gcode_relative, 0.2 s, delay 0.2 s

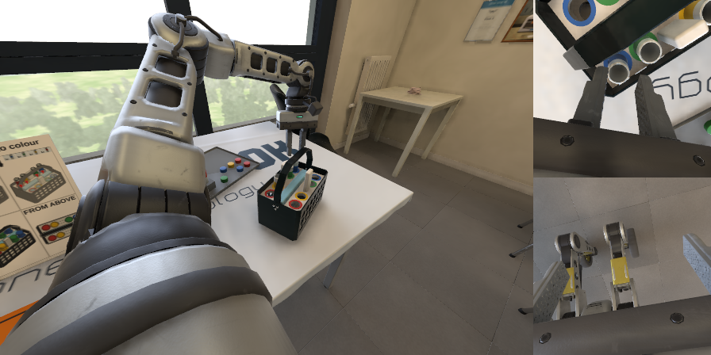R 351 -198 1047, 0 0 -100, 0 -100 0, 110. L 428 451 930, -7 -15 -99, -92 39 0, 28. Base. Head 58 36. Camera 86 74 1191, 43 69 -59, 85 -53 0

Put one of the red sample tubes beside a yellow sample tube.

T2 G91 G1 X-14.5 Y12.8 Z6.5 A-0.1 B0.0 C7.1 S33.1
